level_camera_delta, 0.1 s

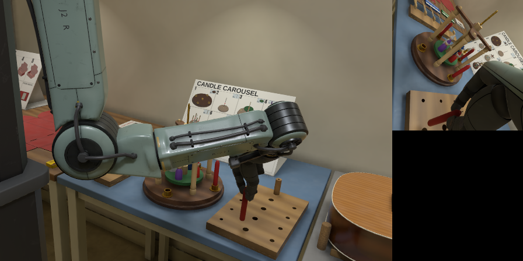R 150 397 707, 17 97 15, -34 -8 94, 1, tips 19 40 148, 22 67 150, 8 53 79, -13 49 71. Base. Camera 527, 2 34 94, 100 -7 0

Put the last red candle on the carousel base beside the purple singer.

R464483517500489500499t501510497i501490497m500501498r500500498 B500500500
